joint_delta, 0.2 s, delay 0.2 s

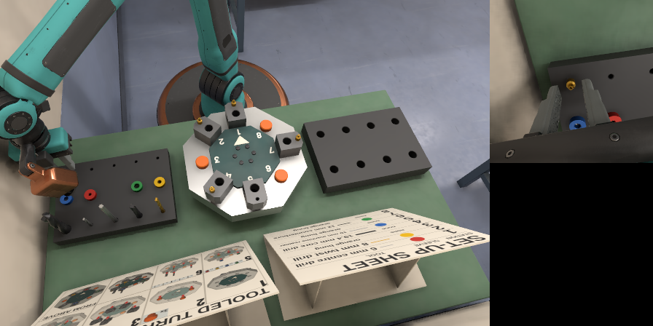R joints 39 2 107 0 70 -55, 527 -382 65, 0 0 -100, -26 97 0, 28. Camera 905 34 777, -47 4 -88, 3 100 3

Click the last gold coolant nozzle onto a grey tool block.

R498505515500479502500
